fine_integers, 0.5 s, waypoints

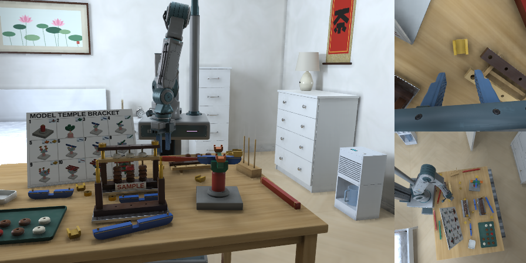R 354 5 866, 0 0 -100, -80 60 0, 44. Base. Camera 1716 80 1217, -98 5 -20, 5 100 1
35412,462,86600,-14012,28078,-11,4378,0,0,0

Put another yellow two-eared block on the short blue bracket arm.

33371,-1800,79930,-13934,28173,15,4378,-7,1,-3
